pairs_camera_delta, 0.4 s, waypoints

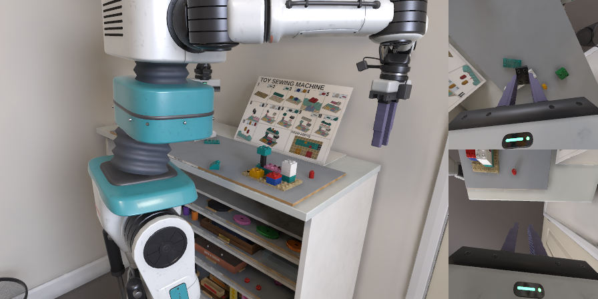R 426 -22 908, -5 95 30, 76 -16 63, 26. L -90 -117 1334, -5 95 31, -94 6 -33, 30. Base. Camera 395, 5 -95 -30

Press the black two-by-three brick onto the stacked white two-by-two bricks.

R: position x=+0 y=+0 z=+0 | L: position x=+81 y=+18 z=-116 rotation rx=+0.0 ry=-7.8 rz=-2.7 grip=-30
